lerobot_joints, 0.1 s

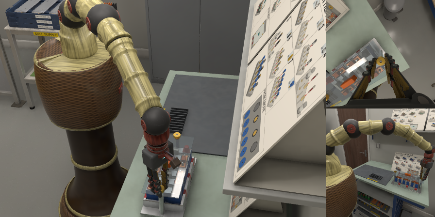R joints 54 61 14 45 0 61 163, 507 -654 142, 0 1 -100, -60 -80 0, 25. Torso joints 407. Base. Camera 707 -1544 1136, -16 79 -59, 99 16 -4
{"j1.pos": 54.0, "j2.pos": 60.6, "j3.pos": 13.6, "j4.pos": 44.8, "j5.pos": 0.1, "j6.pos": 61.0, "j7.pos": 162.9, "grip.pos": 19, "t1.pos": 407.4, "forward.pos": 0.0, "left.pos": 0.0, "turn_left.pos": 0.0}

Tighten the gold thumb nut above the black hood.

{"j1.pos": 54.0, "j2.pos": 60.4, "j3.pos": 13.7, "j4.pos": 44.9, "j5.pos": 0.1, "j6.pos": 60.7, "j7.pos": 162.9, "grip.pos": 30, "t1.pos": 407.4, "forward.pos": 0.0, "left.pos": 0.0, "turn_left.pos": 0.0}
